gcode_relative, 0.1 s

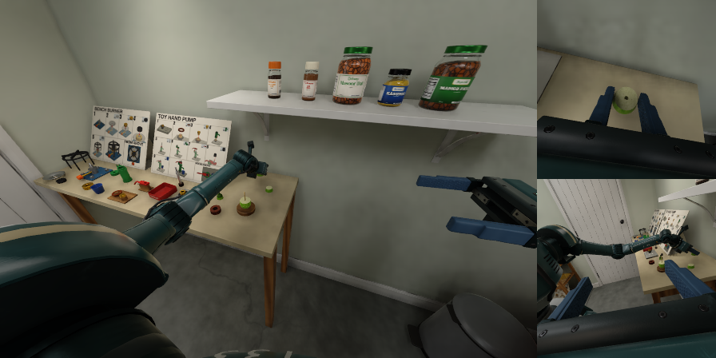R 441 -93 1082, -20 98 -7, 98 20 -5, 110. L 700 423 838, 74 15 -66, 19 -98 -1, 37. Base. Camera 106 43 1276, 72 41 -56, 49 -87 0

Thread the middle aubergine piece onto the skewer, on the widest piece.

T2 G91 G1 X-21.6 Y-5.7 Z7.9 A-0.3 B0.0 C-0.5 S28.0
